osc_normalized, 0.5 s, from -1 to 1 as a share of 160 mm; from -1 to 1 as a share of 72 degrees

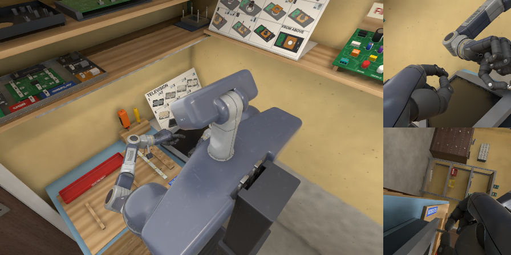R 339 -172 881, 54 67 -51, -76 65 4, 0, tips 18 36 107, 19 55 108, 7 44 67, -10 42 60, -21 40 54. L 442 -177 932, -18 -55 -81, 24 78 -58, 0, tips 33 -78 95, 28 -109 122, 5 -40 64, -10 -37 59, -22 -38 55. Base. Camera -147 290 1828, 49 -50 -72, -72 -70 -1

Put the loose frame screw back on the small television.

[0.005, -0.002, -0.014, 0.000, 0.000, 0.000, 0.99, 0.000, 0.000, 0.000, 0.000, 0.000, 0.000, 0.000, 0.000, 0.000, 0.000, 0.000, 0.000, 0.000, 0.000, 0.000, 0.000, 0.000, 0.000, 0.000, 0.000, 0.000, 1.00, 0.000, 0.000, 0.000, 0.000, 0.000, 0.000, 0.000, 0.000, 0.000, 0.000, 0.000, 0.000, 0.000, 0.000, 0.000, 0.000, 0.000, 0.000]
